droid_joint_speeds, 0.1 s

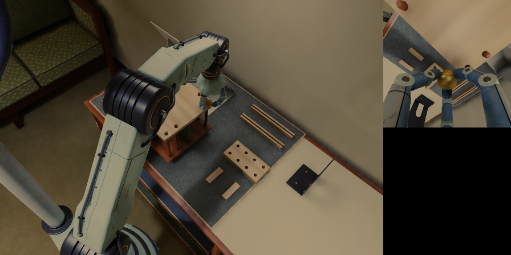R joints -18 30 82 -2 65 3, 536 169 1097, 1 -1 -100, 96 27 0, 26, tips 0 -21 146, 19 10 146, -17 10 146. Torso joints 322. Base. Camera 67 -246 1876, 38 41 -83, 73 -68 0

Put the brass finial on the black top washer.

[-0.41, -0.15, 0.13, -0.03, 0.03, 0.42, 0.93, 0.000, 0.000, 0.000, 0.000, 0.000, 0.000, 0.000, 0.000, 0.000, 0.000, 0.000, 0.000, 0.00]
